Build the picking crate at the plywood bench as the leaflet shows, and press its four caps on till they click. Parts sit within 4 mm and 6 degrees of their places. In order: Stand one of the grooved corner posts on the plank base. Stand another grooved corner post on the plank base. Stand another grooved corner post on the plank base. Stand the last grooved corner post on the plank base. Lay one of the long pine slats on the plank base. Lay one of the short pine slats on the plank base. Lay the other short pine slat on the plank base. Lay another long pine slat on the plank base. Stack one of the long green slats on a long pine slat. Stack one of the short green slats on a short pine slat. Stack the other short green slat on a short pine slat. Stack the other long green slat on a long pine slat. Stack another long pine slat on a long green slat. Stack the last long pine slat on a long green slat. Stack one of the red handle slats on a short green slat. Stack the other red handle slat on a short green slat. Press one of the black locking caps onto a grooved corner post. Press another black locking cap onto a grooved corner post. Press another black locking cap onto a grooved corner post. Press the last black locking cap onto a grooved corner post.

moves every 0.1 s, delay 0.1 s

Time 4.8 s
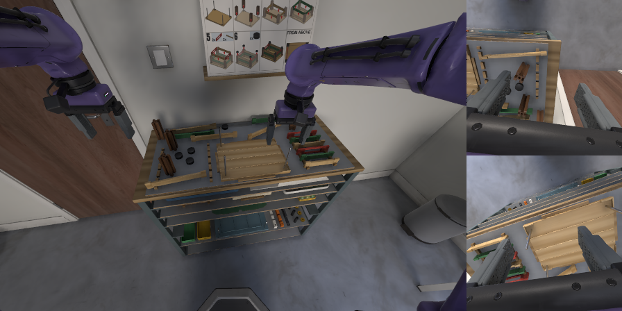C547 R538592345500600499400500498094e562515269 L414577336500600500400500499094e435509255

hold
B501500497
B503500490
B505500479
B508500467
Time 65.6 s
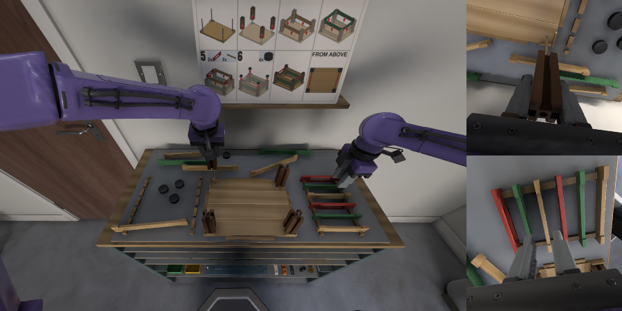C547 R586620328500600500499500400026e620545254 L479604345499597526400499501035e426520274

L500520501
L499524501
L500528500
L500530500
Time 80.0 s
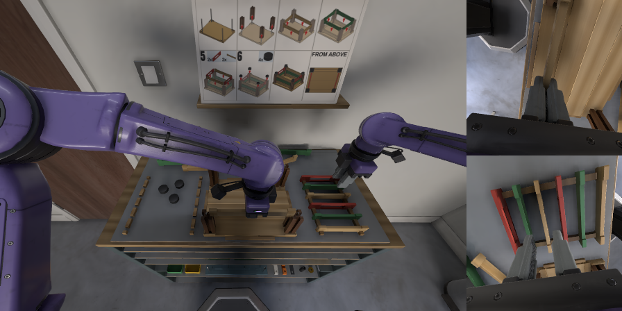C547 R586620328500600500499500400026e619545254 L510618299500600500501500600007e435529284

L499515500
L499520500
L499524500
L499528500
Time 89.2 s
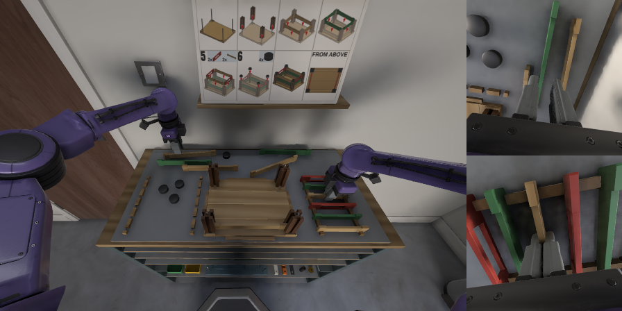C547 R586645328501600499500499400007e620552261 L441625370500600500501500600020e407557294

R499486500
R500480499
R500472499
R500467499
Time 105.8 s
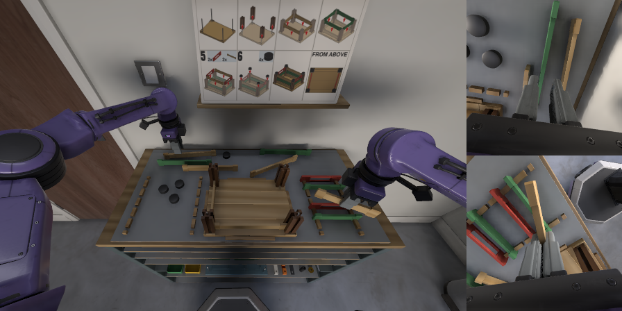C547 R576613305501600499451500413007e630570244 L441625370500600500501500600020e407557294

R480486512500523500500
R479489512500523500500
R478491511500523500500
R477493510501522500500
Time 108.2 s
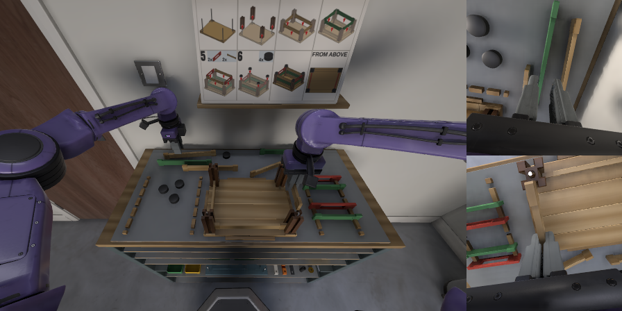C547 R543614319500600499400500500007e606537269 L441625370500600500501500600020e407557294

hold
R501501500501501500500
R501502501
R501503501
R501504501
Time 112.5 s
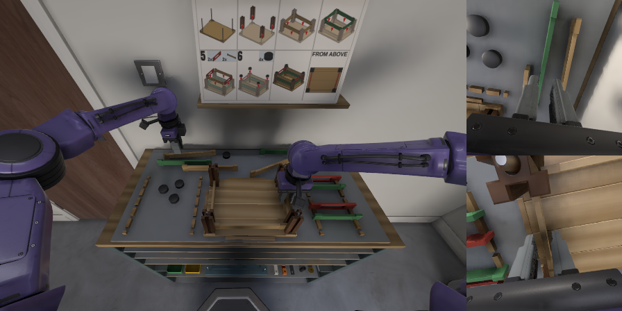C547 R543633319500600500400500501024e605544276 L441625370500600500501500600020e407557294

R499477500e503494493
R499486500e502498496
Re502500498
hold
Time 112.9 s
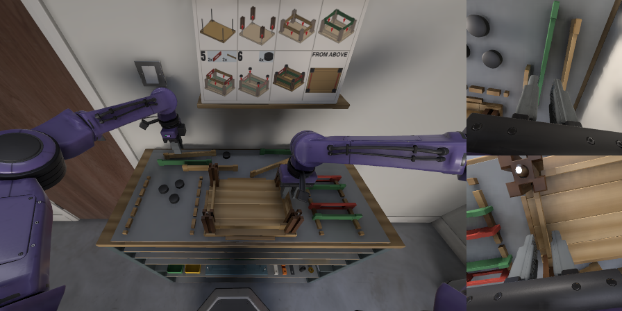C547 R543627319500600500400500501024e606542274 L441625370500600500501500600020e407557294

R500499500
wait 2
R500500500500499500500
R499500501499498500500
R497501502499496500500
R495501503498494500500
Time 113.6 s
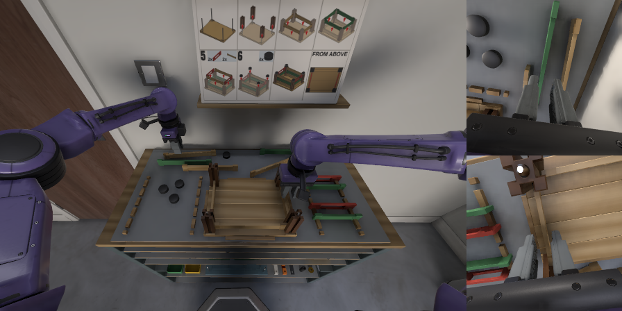C547 R542627319500600499400500499024e606542274 L441625370500600500501500600020e407557294

R494501504497492499500
R492501504496490499500
R491502505495488498500
R489503506495485498504
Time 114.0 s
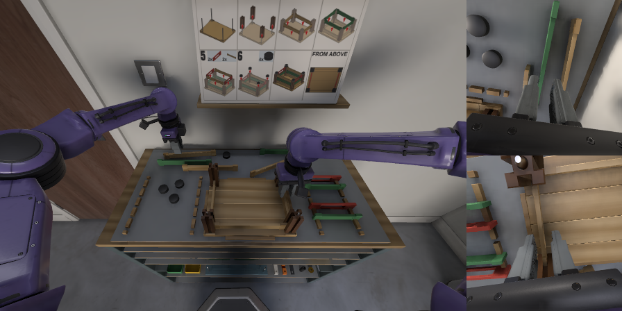C547 R540627321501600496401501490024e602542278 L441625370500600500501500600020e407557294

R487503507494483497500
R486503508494481497500
R486503509493480496500e477506521
R486503510493479496500e477508521
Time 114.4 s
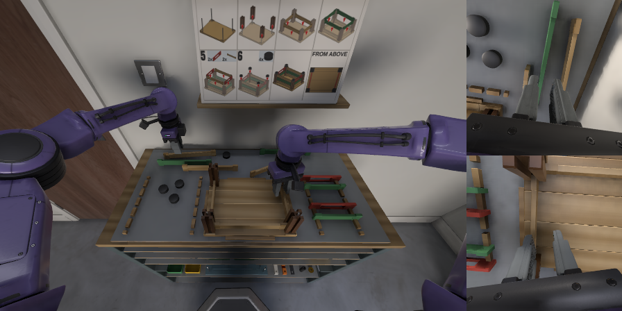C547 R536628323506599489405503470028e595543284 L441625370500600500501500600020e407557294

R487504510494478496500
R488504511494478495503
R488504512494478495500
R489503513495479494496
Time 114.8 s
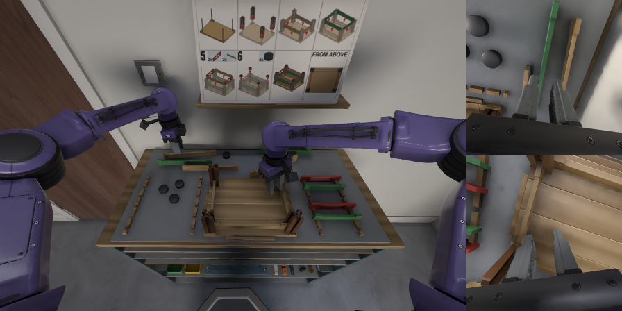C547 R532630327515598484415505447031e586546291 L441625370500600500501500600020e407557294

R490503514495479494500
R491503515496479494500e475510514
R493503516496478494500
R494503518496478494500
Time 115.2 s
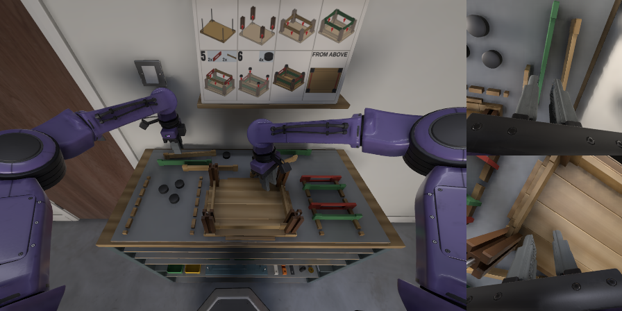C547 R529631332526595484432506427027e577549296 L441625370500600500501500600020e407557294

R495503519496479494500
R496504519496480494505
R498503519497481495500
R499503519498481495500e486512507
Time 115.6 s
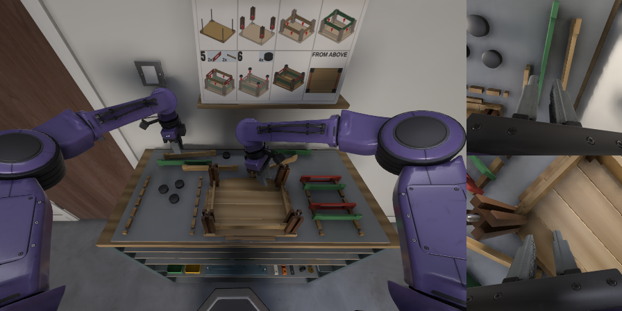C547 R527632338536592486452506413027e570552299 L441625370500600500501500600020e407557294

R500503518498482496500
R500503517498483496503
R500502517499485497500
R500503516499486497500
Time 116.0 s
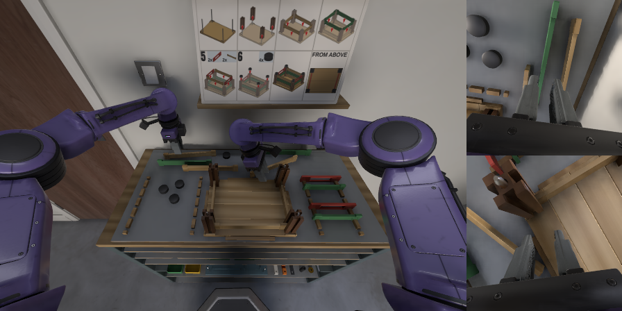C547 R527633344543590492471505404030e566556301 L441625370500600500501500600020e407557294

R501502515499487497500
R502503515499487497500
R502503513499488498500
R502503513499489499500
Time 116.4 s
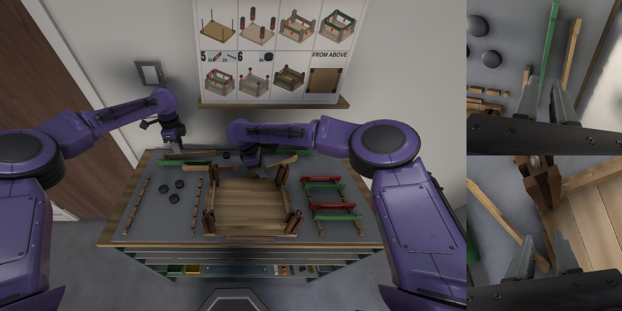C547 R528634350547588497486504401030e564558302 L441625370500600500501500600020e407557294

R503503512499489499500e502510502
R504503511499490499500
R505503511499490500500
R506504511499491501500
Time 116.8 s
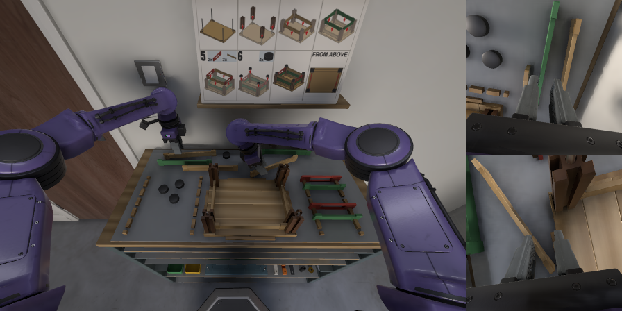C547 R529635354548588502499503400030e565561302 L441625370500600500501500600020e407557294

R506505510499491501500
R506505509500491502500
R507505508500491502500
R507505508499491503500
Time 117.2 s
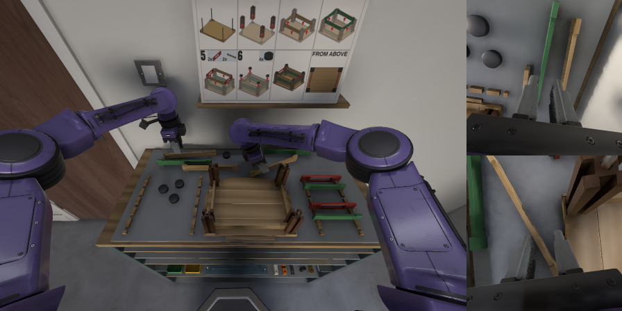C547 R531636357546589506509502400030e567563302 L441625370500600500501500600020e407557294

R508506507499492503500
R508506507499492503500
R508506506499492504500
R509505506499493504500
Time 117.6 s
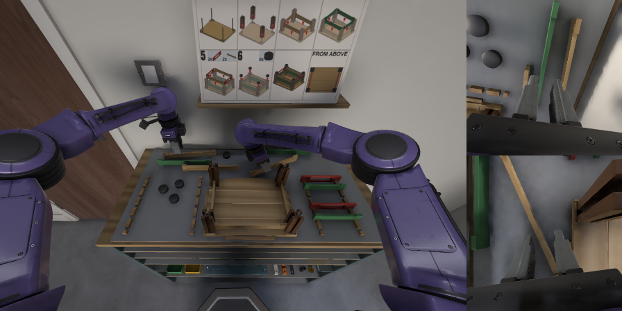C547 R533638360542590509519501402030e571564302 L441625370500600500501500600020e407557294

R509505506499493504500
R509506506499493504500e515509498
R509506506498493504500e515510498
R509506505498494504500
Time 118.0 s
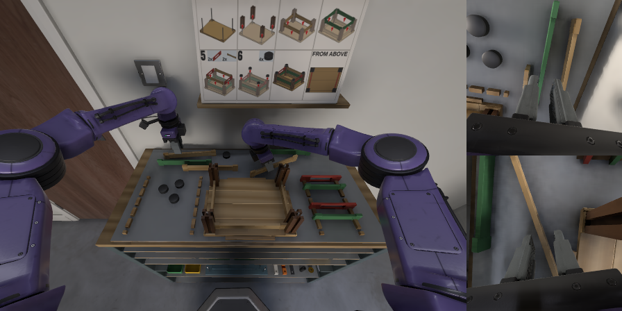C547 R536640362537592511527501404030e576567302 L441625370500600500501500600020e407557294

R508505505498494505500
R509506505499494504500
R508505504499494505500
R509505504498495504500
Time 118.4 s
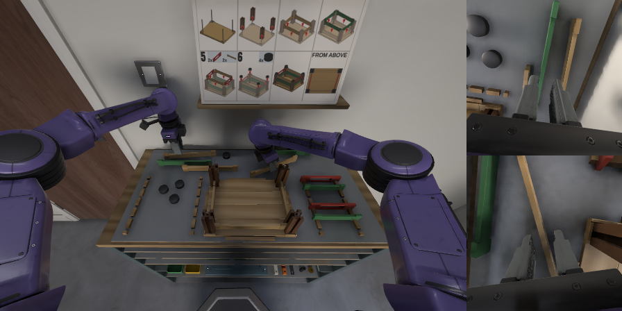C547 R539643364532594511534500406030e581570301 L441626370500600500501500600020e407557294

R509504503498495504500
R508504503498495504500
R506503502499496504500
R505503502499497503500
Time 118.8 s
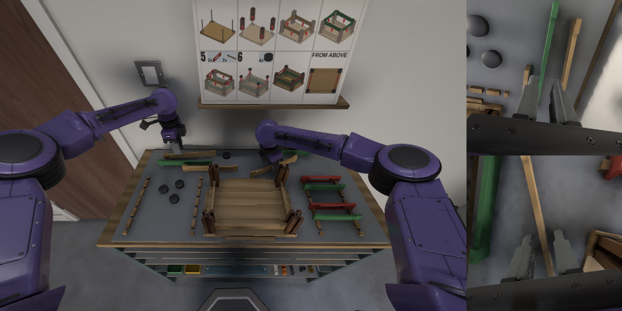C547 R542644365526596511539500408030e584571300 L441626370500600500501500600020e407557294

hold
hold
hold
hold
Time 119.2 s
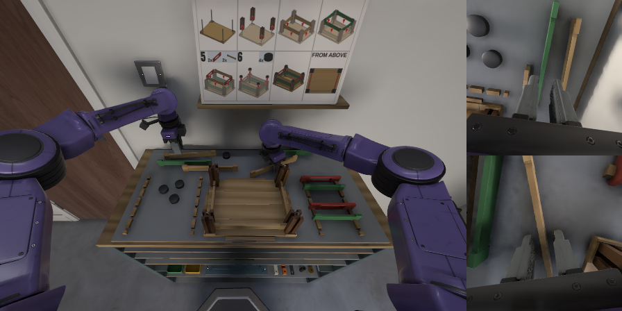C547 R543645365524596511541500409030e585572299 L441626370500600500501500600020e407557294

R500500500500500500470
hold
hold
hold
hold
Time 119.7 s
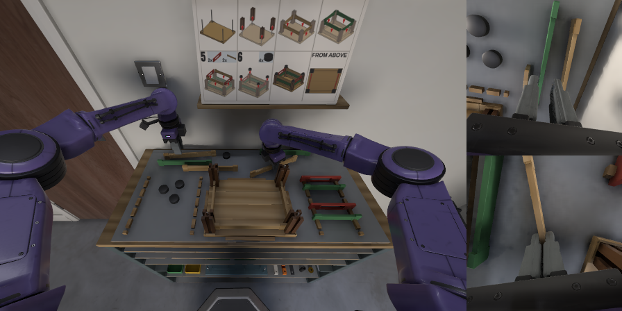C547 R543645365524596511541500409007e585572299 L441626370500600500501500600020e407557294

hold
R499497499
R498495499
R494493499502500501500
R490493500504500502500
R486493500506500503500
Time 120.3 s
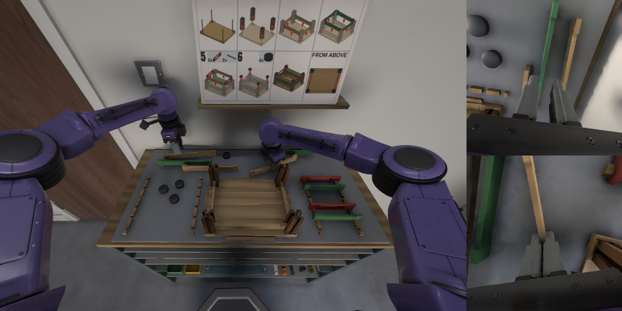C547 R541643365523596512541502409007e585571299 L441626370500600500501500600020e407557294

R484493501506500503500e501499499
R483494500507500503500
R482493500507500503500
R480489497507501503500
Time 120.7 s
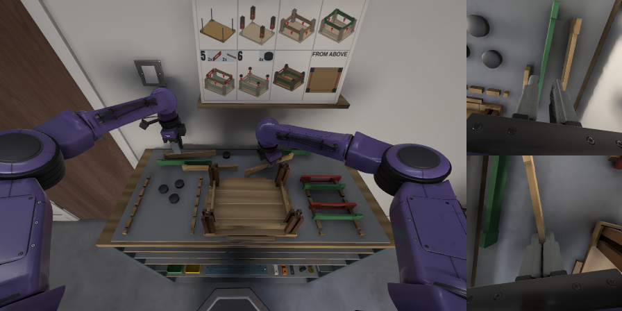C547 R535640365520596520541510409007e585569299 L441625370500600500501500600020e407557294

R480485494506502502500
R480481491504504502500
R481478488503505501500
R483477486501506501500e494486500
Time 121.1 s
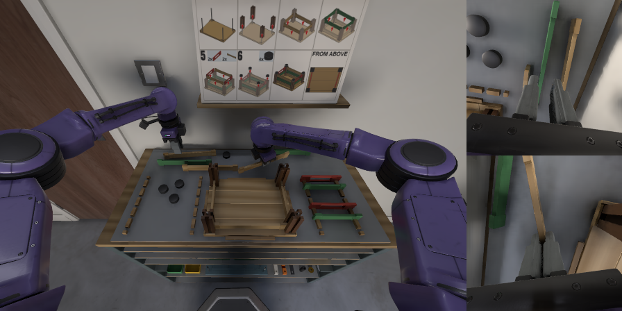C547 R529635363519595525537517409007e584565299 L441625370500600500501500600020e407557294

R484475484500507500500e493485500
R486473484499508500500e491484500
R486471484498508499500e488481499
R486470484497509499500e486480499
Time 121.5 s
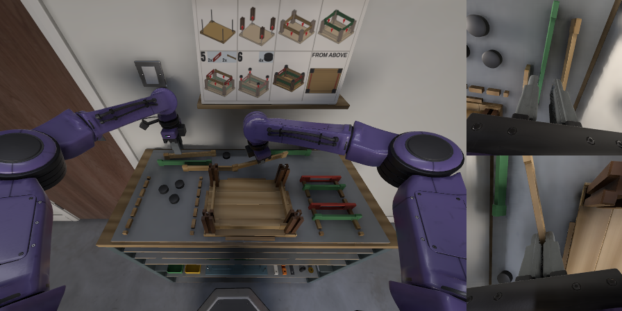C547 R523625357521595522528516405007e581560299 L441625370500600500501500600020e407557294

R486470484496509499500
R486469483495510499500
R486469482494510499500
R486470482494511499500
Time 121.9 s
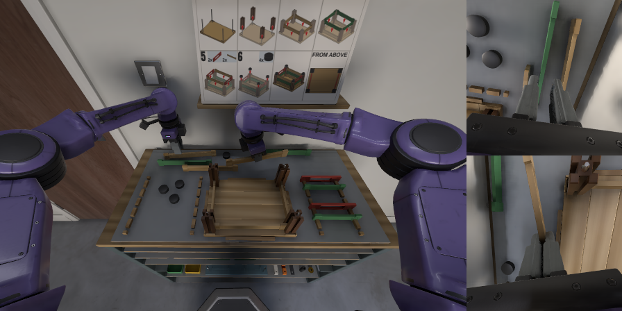C547 R519616352524596516519511402007e576553298 L441625370500600500501500600020e407557294

R485473482493511499500
R485478482493511499500
R485484483494510500500e483490498
R488491486495508500500
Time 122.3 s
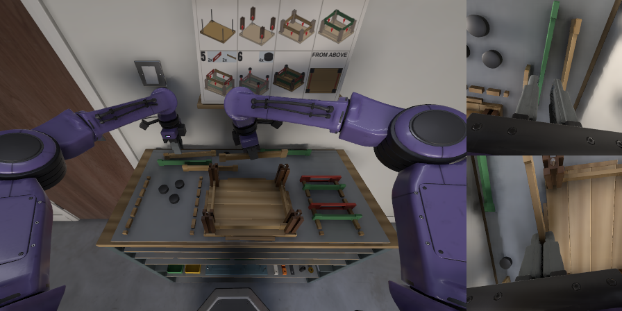C547 R514608346526596506506504400007e569546297 L441625370500600500501500600020e407557294

R491498488496506500500
R495504492497504500500
R497510494498503500500
R499513497
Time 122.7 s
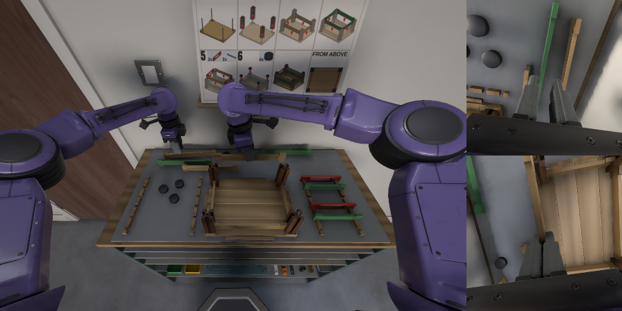C547 R512608343526596500500500400007e567546297 L441625370500600500501500600020e407557294

R500513498
R500511500
R500508500
R500505500
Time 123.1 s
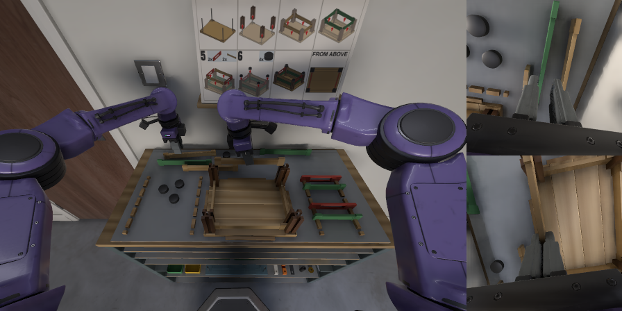C547 R512612342526596500500500400007e567547297 L441625370500600500501500600020e407557294

hold
hold
R500500500
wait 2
R500500500
R500501500
R501502500
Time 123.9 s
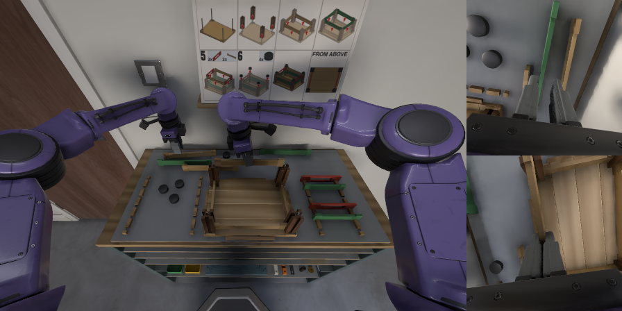C547 R512613342526596500500500400007e567548298 L441625370500600500501500600020e407557294

R501504500
R501505500
R500506500
R500506500
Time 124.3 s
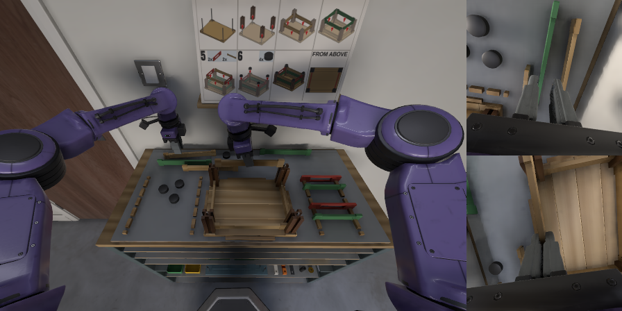C547 R512614342526596500500500400007e567548298 L441625370500600500501500600020e407557294

R499506500
hold
hold
hold
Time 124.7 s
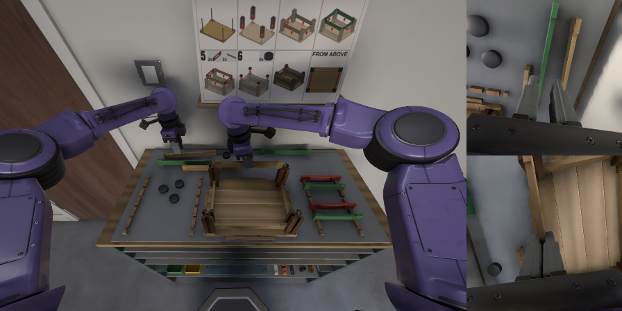C547 R512616342526596500500500400007e567549298 L441625370500600500501500600020e407557294

hold
R501502500
R501505500
R501510500e501508503
R500515500e501510504
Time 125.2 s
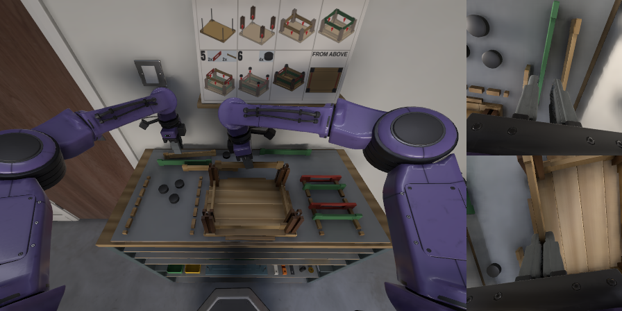C547 R512618343526596500500500400007e567550298 L441625370500600500501500600020e407557294

R500520500e501512505
R500524500e500513505
R500528499e500514505
R501529499e500515505
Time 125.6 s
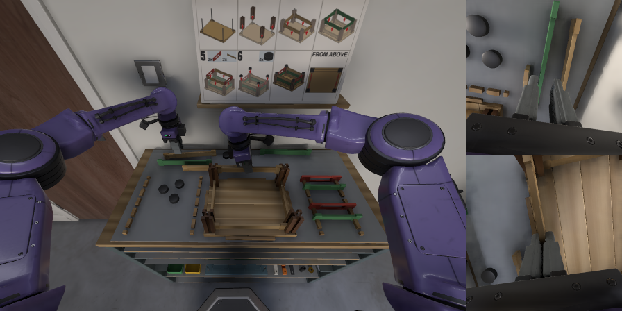C547 R512625343527596500500500400007e567554300 L441625370500600500501500600020e407557294

R501530499e500515505
R501529499e500515505
R500526499e499514504
R500522500
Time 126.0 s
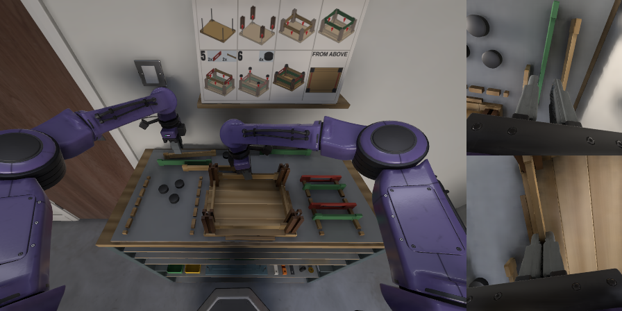C547 R512635342526596499500500400007e567559302 L441625370500600500501500600020e407557294

R500517500
R500514500
R499511500
R500508500
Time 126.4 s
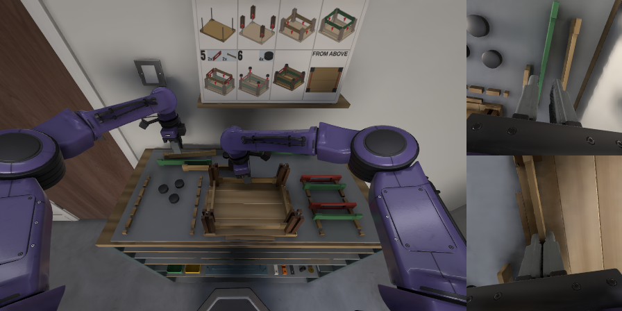C547 R512640342526596500500500400007e567562302 L441625370500600500501500600020e407557294

hold
hold
hold
R500501500500500500517
hold
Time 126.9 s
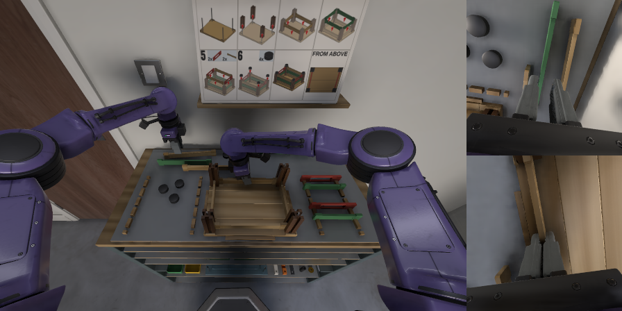C547 R512641342527596500500500400007e566562303 L441625370500600500501500600020e407557294

hold
hold
R500498499
R500495499
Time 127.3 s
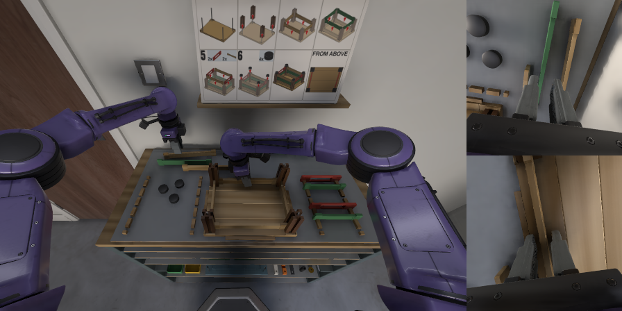C547 R512641342527596500500500400024e566562302 L441625370500600500501500600020e407557294

R500490500
R500484500
R501480500
R501478499e504490497
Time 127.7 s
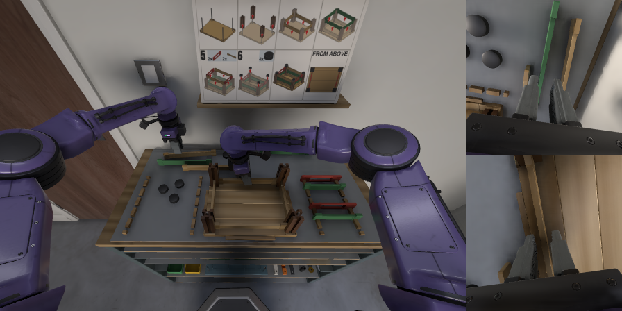C547 R512637342526596500500500400024e567559302 L441625370500600500501500600020e407557294

R501480500
R500484500
R500490500
hold
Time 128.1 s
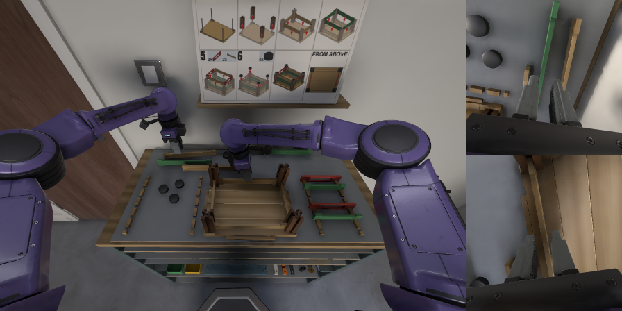C547 R512632342526596500500500400024e567557301 L441625370500600500501500600020e407557294

hold
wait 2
R502500502
R504501505502500499504
R507502510503499498500
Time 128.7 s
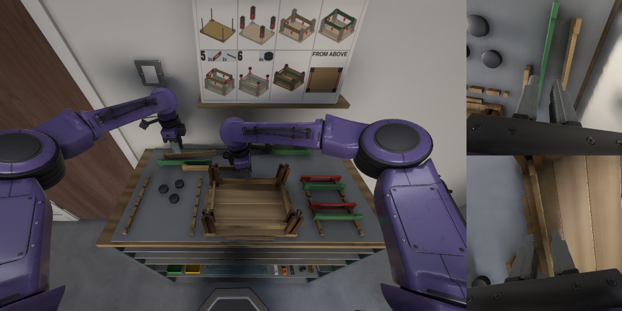C547 R512631343527596500500500400024e567557301 L441625370500600500501500600020e407557294

R511503514505499496500
R516503520507498495500
R520504525508497494500e504505501
R525505532510496493500
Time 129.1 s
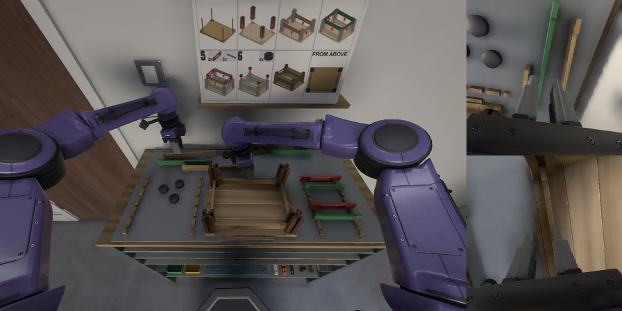C547 R516632348531595506502506400028e568557301 L441625370500600500501500600020e407557294

R529506536511496492504
R532507538512496492500
R533506537512496492500
R532504536512495492500e508509501
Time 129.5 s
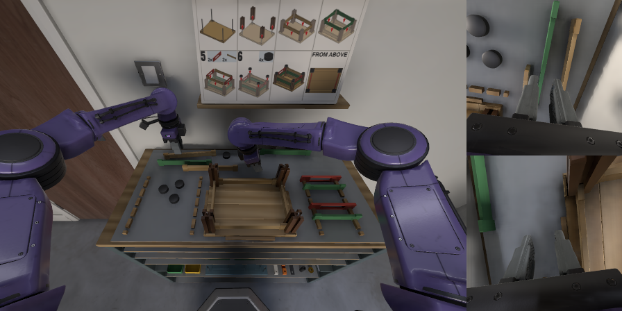C547 R526634359538590519507517402032e569560301 L441625370500600500501500600020e407557294

R531503535511495492500
R529504533509496493500
R527504530508497494500
R525503527506497496500
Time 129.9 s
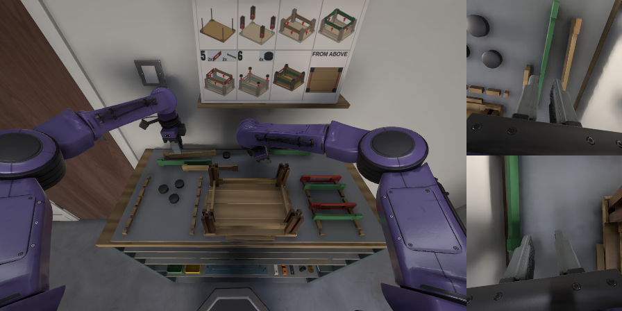C547 R536635371545584531514528405032e571562302 L441625370500600500501500600020e407557294

R524503525505498497500
R522503522504499498500
R521503519e506509501
R519502516e506509500
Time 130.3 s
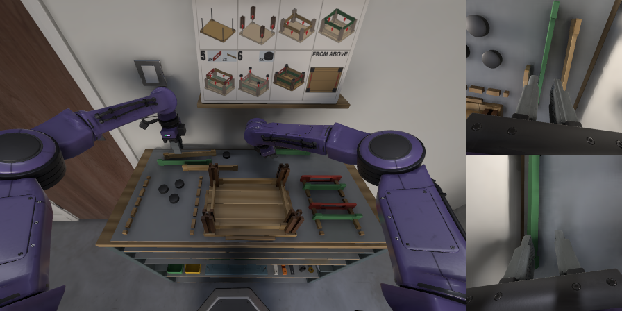C547 R544637379547581536516532407032e573565302 L441625370500600500501500600020e407557294

R518502513500501501500
R517504510498502502500
R515505507497503503500
R513506505497504503500
